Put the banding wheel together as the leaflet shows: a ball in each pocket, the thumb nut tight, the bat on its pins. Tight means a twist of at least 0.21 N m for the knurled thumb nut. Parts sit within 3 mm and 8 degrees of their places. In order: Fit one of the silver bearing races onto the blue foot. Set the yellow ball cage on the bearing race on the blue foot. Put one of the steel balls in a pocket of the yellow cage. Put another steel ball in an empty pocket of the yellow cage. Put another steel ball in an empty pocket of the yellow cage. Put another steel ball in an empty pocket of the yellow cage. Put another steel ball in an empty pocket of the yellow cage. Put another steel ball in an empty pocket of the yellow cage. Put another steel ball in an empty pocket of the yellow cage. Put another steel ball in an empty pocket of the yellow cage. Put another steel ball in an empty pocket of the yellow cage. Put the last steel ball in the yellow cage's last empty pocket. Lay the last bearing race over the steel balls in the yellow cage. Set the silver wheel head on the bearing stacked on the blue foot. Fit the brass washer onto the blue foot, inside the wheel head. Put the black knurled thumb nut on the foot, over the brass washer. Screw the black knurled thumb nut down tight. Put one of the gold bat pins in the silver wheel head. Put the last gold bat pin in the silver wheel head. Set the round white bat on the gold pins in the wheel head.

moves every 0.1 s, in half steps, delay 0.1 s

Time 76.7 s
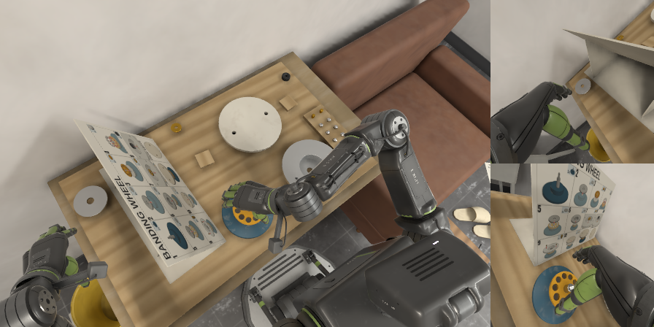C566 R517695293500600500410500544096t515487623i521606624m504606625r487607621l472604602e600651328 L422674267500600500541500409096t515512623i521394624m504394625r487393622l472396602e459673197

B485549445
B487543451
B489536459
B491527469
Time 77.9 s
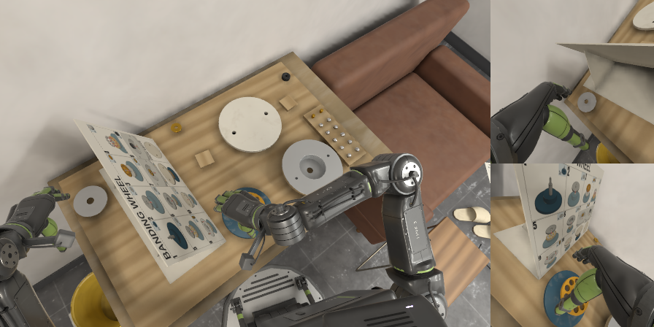C566 R510695288500600500421500562096t515487623i521606624m504606625r487607621l472604602e600651307 L412674282500600500521500402096t515512623i521394624m504394625r487393622l472396602e436673205

hold
hold
hold
hold
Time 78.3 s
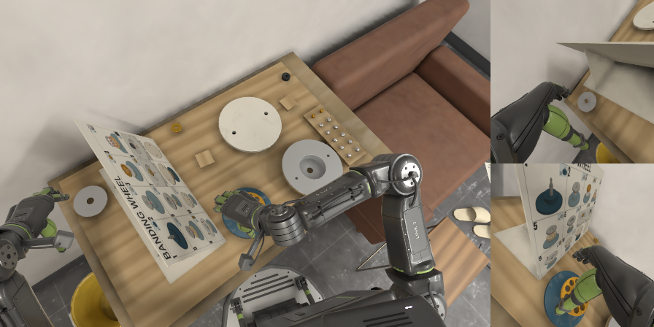C566 R510695289500600500421500562096t515487623i521606624m504606625r487607621l472604602e600651307 L412674282500600500521500402096t515512623i521394624m504394625r487393622l472396602e436673205

hold
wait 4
R515500511500498500500
R532502527
R557504551500494500500
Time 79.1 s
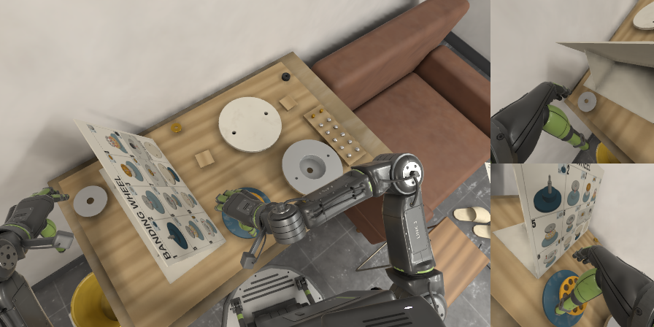C566 R515696293500600500420500560096t515487623i521606624m504606625r487607621l472604602e604652308 L412674282500600500521500402096t515512623i521394624m504394625r487393622l472396602e436673205

R578508571500492500500
R594510585500490500500
R599512588500488500500e617538511
R601512588502490500500
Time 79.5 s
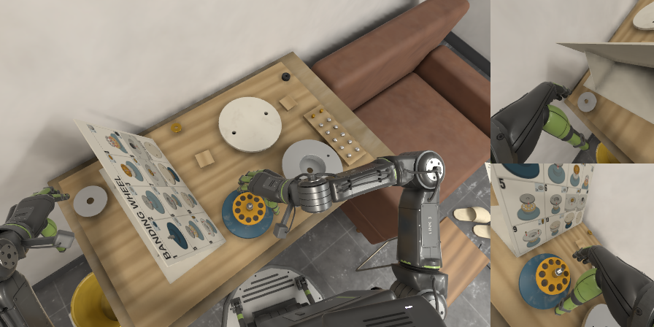C566 R532698309500600499416500555096t515487623i521606624m504606625r487607621l472604602e628660313 L412674283500600500521500402096t515512623i521394624m504394625r487393622l472396602e436673205

R604510585502490500500
R608512582500490500500
R611512579500490498500
R616512573500488498500
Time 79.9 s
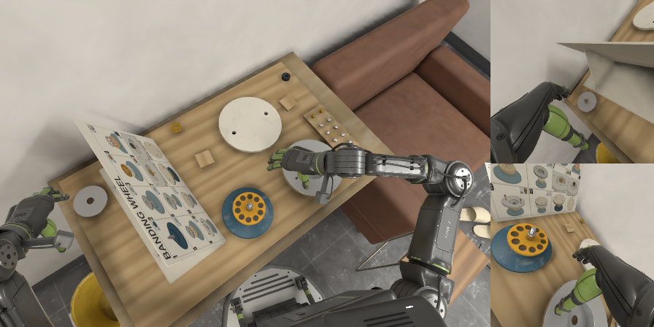C566 R556701327500600500412500548096t515487623i521606624m504606625r487607621l472604602e652671309 L412674282500600500521500402096t515512623i521394624m504394625r487393622l472396602e436673205

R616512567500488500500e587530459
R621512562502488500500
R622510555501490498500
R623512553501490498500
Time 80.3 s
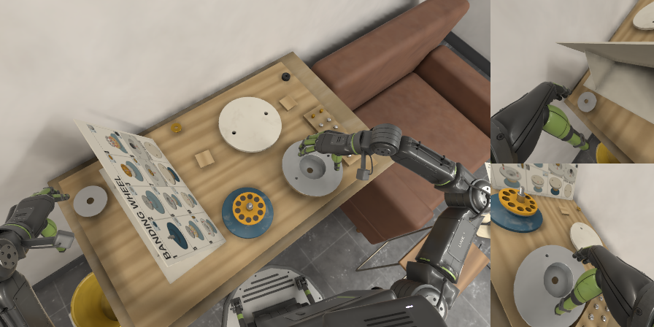C566 R586704342500600500408500539096t515487623i521606624m504606625r487607621l472604602e669678300 L412674282500600500521500402096t515512623i521394624m504394625r487393622l472396602e436673205

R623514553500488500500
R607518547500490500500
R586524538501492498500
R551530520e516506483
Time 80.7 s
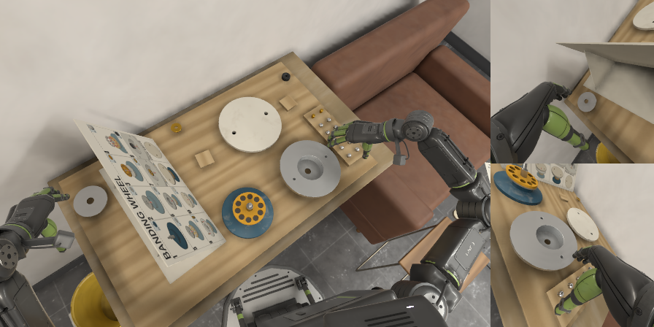C566 R606708351500600500406500533096t515487623i521606624m504606625r487607621l472604602e677683293 L412674282500600500521500402096t515512623i521394624m504394625r487393622l472396602e436673205

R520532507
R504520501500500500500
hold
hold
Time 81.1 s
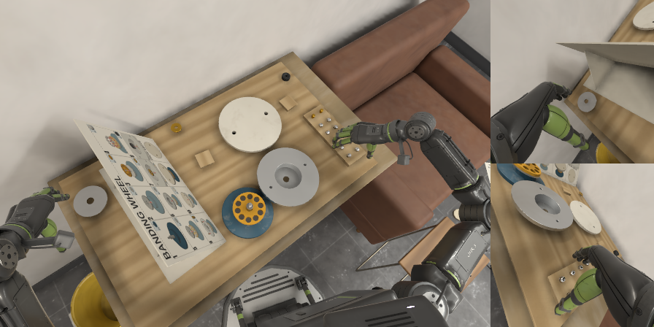C566 R608713352500600500405500533096t515487623i521606624m504606625r487607621l472604602e678683292 L412674282500600500521500402096t515512623i521394624m504394625r487393622l472396602e436673205

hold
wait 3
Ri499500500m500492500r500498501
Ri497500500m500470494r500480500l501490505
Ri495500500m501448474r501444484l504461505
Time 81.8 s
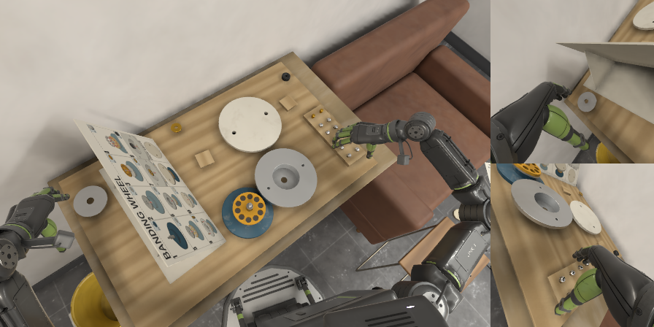C566 R608713352500600500405500533096t515487623i520606624m504601625r487605622l472604603e678683292 L412674282500600500521500402096t515512623i521394624m504394625r487393622l472396602e436673205

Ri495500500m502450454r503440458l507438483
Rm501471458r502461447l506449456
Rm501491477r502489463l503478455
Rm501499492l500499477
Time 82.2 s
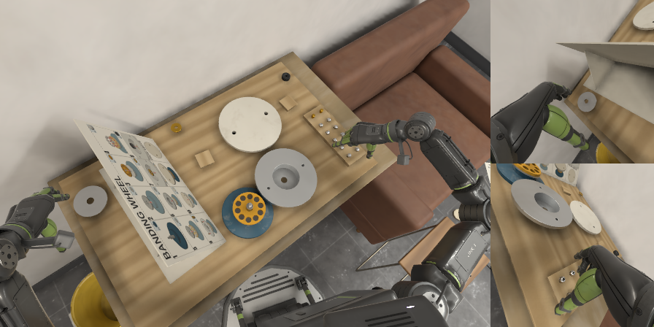C566 R608713352500600500405500533073t515487623i515606624m506544578r489540574l479538575e678683292 L412674282500600500521500402096t515512623i521394624m504394625r487393622l472396602e436673205

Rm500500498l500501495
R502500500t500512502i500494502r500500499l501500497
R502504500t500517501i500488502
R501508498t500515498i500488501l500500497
